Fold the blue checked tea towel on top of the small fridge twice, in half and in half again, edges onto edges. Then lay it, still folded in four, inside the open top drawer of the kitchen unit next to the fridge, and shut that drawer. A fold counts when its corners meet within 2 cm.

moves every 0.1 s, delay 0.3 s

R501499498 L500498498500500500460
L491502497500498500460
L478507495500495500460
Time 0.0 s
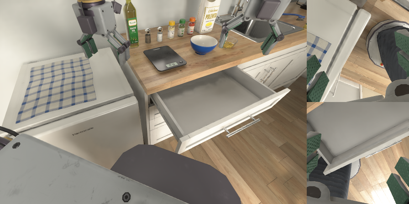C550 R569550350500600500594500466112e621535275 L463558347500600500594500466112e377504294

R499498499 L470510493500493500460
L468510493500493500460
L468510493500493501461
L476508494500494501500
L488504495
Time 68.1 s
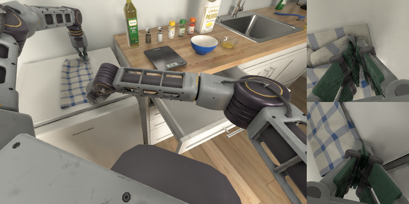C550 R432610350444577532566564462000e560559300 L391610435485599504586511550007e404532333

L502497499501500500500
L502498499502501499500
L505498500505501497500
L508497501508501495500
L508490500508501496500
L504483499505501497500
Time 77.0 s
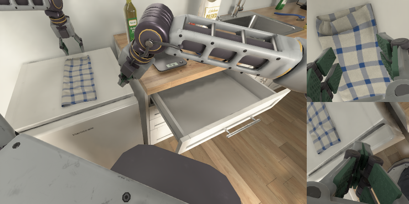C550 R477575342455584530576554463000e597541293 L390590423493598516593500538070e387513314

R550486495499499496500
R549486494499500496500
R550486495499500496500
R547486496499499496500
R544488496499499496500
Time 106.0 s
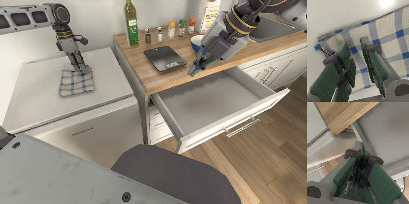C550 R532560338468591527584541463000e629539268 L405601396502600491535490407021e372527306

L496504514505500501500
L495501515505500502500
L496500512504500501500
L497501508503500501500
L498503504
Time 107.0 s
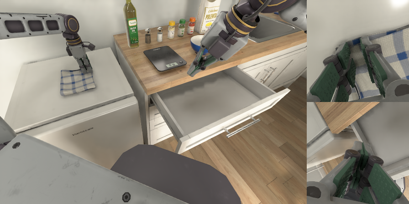C550 R532560338468591527584541463000e629539268 L405610407500600500535500407021e378526312

L492473487
L487469479499500500500
L482478474498500499500
L478491472497500499500
L477498473496500499500
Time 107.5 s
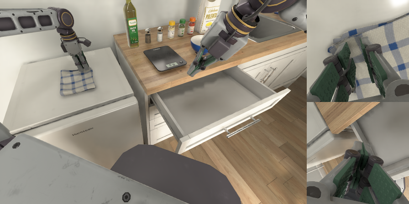C550 R532560338468591527584541463000e629539267 L402602403500600500535500406021e374526308

L479500476496500499500
L482500479496500500500
L485501480496500500500
L486505485
L488513494
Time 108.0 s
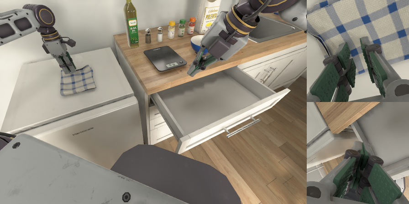C550 R532560338468591527584541463000e630539268 L391599390502600495535495407021e363541296

L490515502
L491511508501500501500
L493504511503500502500
L494502513504500502500
L494501513504500501500
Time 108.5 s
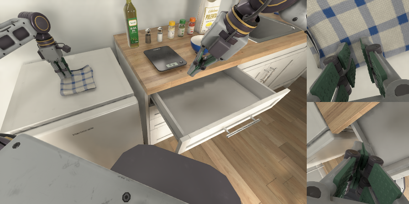C550 R532560338468591527584541463000e630539268 L385604388503600492535492407021e361553294

L493501514504500501500
L494502512503500501500
L497503506502500501500
L499504501502500500500
L500505499
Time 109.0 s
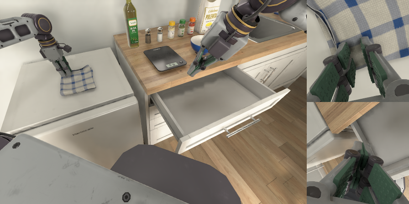C550 R532560338468591527584541463000e630539268 L381607397500600498535498406021e364539298

L500504498
hold
L500496498
L500490498
L501481496
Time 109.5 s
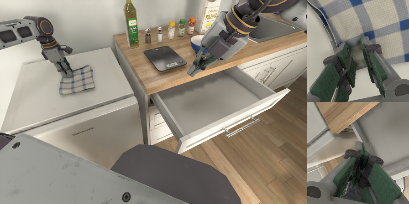C550 R532560338468591527584541463000e630539268 L380610398500600500535500406021e365538299

L503473493
L509468488e495509493
L514465481e493523493
L519470474e493534492
L523481469e495538492
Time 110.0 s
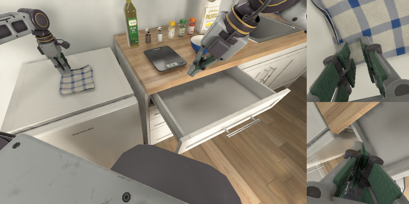C550 R532560338468591527584541463000e630539268 L381603397500600500535500406021e364538297

L523490470e498534493
L518494475e500522496
L512495485
L506497492
hold
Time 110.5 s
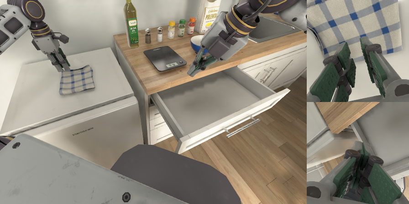C550 R532560338468591527584541463000e630539268 L391590385500600501535501407021e361560292

L500499498
hold
hold
hold
L501499499
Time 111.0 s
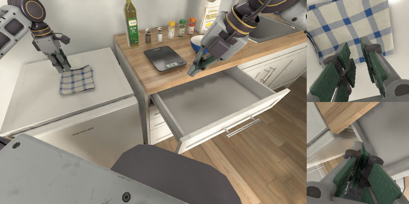C550 R532560338468591527584541463000e630539268 L394590381500600500535500406021e361563291

L502499499
hold
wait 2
L503502509
L504506519
L504506522e505444512
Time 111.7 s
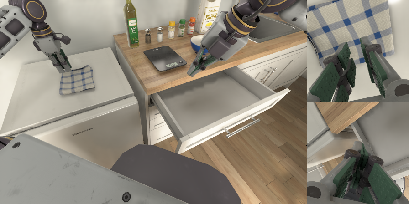C550 R532560338468591527584541463000e630539268 L394590382500600500535500406021e361562291

L505507523e511447516
L506507522
L506507522
L506508525e523466524
L506510528e530466529
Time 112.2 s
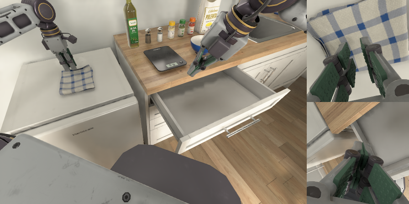C550 R532560338468591527584541463000e629539268 L396594391499600499535500406021e363542296

L507512526e530475529
L508513519
L508513513
L508514508
L508512505e513497512
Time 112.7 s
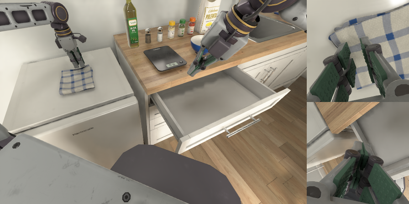C550 R532560338468591527584541463000e629539268 L399600406500600499535499406021e376524309

L509508503
L509504501
L507503500
L504503500
L502503499
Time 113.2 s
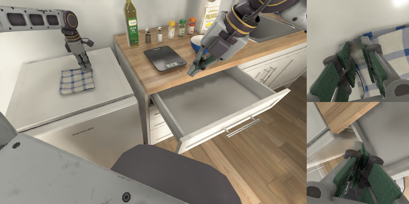C550 R532560338468591527584541463000e629539268 L404608411500600500535500406021e382523315

L501502499
hold
L500497498
L500490498
L500480495
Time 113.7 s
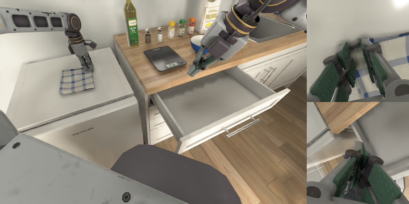C550 R532560338468591527584541463000e629539268 L406610412500600500535500406021e383523317

L500471491
L499470484
L499474475
L499479470
L499485471499499500500
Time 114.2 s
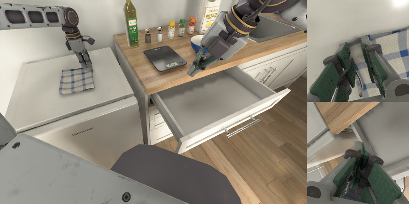C550 R532560338468591527584541463000e629539267 L405603410500600500535500406021e381521314

L498492475
L498496476
L498497477e488509486
L498497477
L498497478
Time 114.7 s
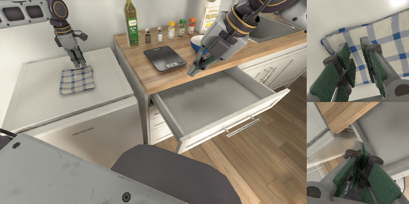C550 R532560338468591527584541463000e629539268 L405594397500600501536501407021e370524302

L499499481
L500499484e495505492
L500499484e498494492
L500499483500499501500e499487490
L499499483e500484489
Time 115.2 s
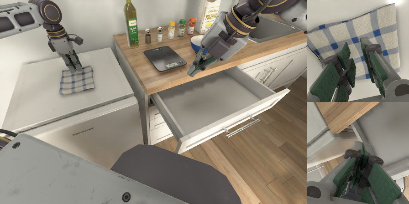C550 R532561338468591527584541463000e630539268 L404593386500600500536500407021e363534293

L499499482e501482489
L500503480e500484487
L500505478e500486487
L500503485
hold
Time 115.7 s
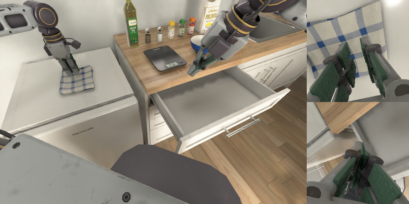C550 R532560338468591527584541463000e629539268 L404594378499600500537501407021e362525286

hold
hold
hold
L502507496500500500520
L503516495500500499500
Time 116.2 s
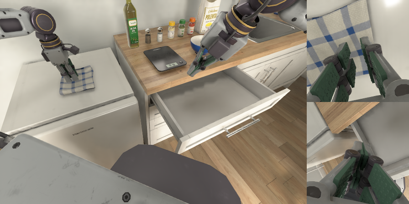C550 R532560338468591527584541463000e629539268 L404596372499600500537501407021e362521282

L503519495
L502518496
L502515496
L501511497
L501506498
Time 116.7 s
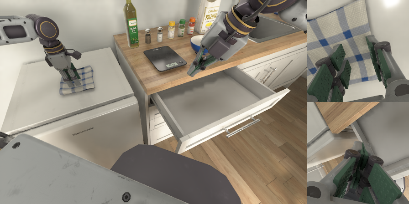C550 R532560338468591527584541463000e629539268 L405602371500600500537500407041e362522282

L501504499
L501505499
L500505498
L500502498
hold
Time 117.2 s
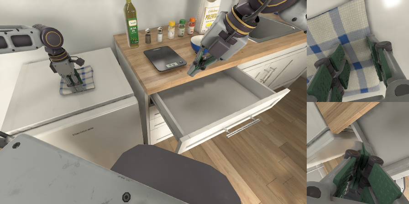C550 R532560338468591527584541463000e629539268 L405609371500600500537500407041e362524283

hold
hold
L500500498
L500501498
hold
hold
L500501499
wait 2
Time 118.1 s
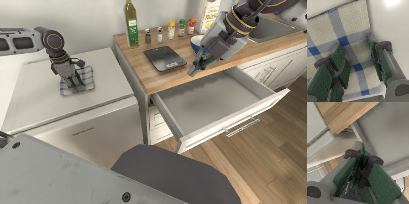C550 R532560338468591527584541463000e629539268 L405610371500600500537500407041e361524283

L500501498500500500490
L500502498500500500490
L500502498499500500490
L501502498499500500490
L501501498500500500490
L500502498500500500490
hold
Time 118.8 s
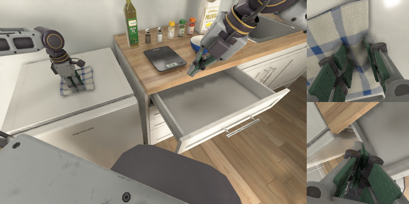C550 R532560338468591527584541463000e629539268 L405610371500600500537500407031e361525284

L501501498500500500490
L501501498500500500490
L500502498
hold
hold
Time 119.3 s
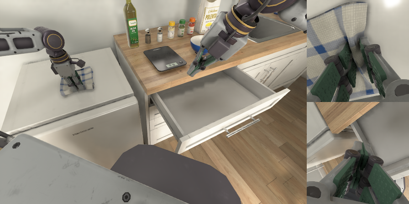C550 R532560338468591527584541463000e629539268 L405610371500600500537500407016e361525284

L500499499500500500494
L500500499500500500494
L500501499
hold
hold
hold
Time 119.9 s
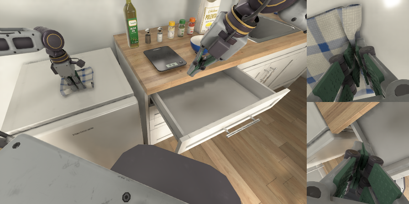C550 R532560338468591527584541463000e629539268 L405610371500600500537500407007e361525284

hold
R516502496501503503500 L499491500
R532506493501506505500 L499482501
R544510489501508507500 L500476501
R549512486502509508500 L501474502500500500490
R550512487502510508500 L500475503
R550511489501510508500 L499477503
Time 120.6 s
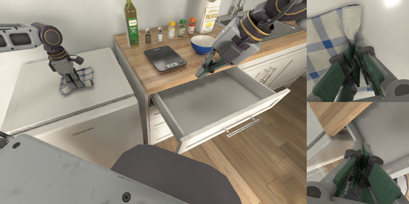C550 R539562337466589529580544460000e635542261 L405607371501600500537500407006e362524283

R550511489501510508500e516509444 L498478503
R550511488501510508500 L498477503
R551510488501510508500 L499476502
R552511487501510508500 L500476501
R552512488501511508500 L499477502501501501500
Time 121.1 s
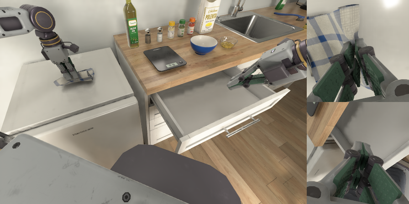C550 R569570331458582540562558447000e648551231 L404593374501600500537500407005e361523282

R550513488501511508500 L499477502503501501500e502495500
R550513488501510508500 L499477501504501501500e502493498
R551512487502510508500 L499477501504502501500e502494498
R551511487502510508500 L499477500504502501500
R552512488501511509500 L499477499504502501500
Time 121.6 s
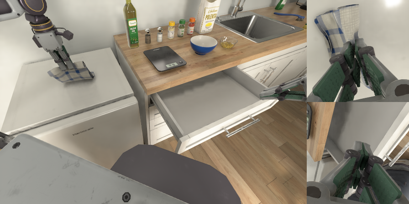C550 R594576325455574550542567439000e649552202 L403582375500600502536502407005e362522282

R550518491501511509500 L499476499504502501500
R547526494502512509500 L499476499503502501500
R537535499502513510500 L500477500503502501500
R528543505501513510500 L500476501504502501500
R515548510501512509500 L499476501504502501500
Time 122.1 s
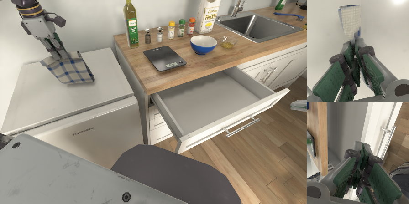C550 R625586319455564562515574435000e644549184 L403569376498599510532510406005e362518279

R505551513502512508500 L499476500504502501500e502493496
R500550513502511508500 L498477499504502501500e502492495
R499545512502509507500 L498479499504502501500
R499536510501507505500 L499486499
R498526508500506504500
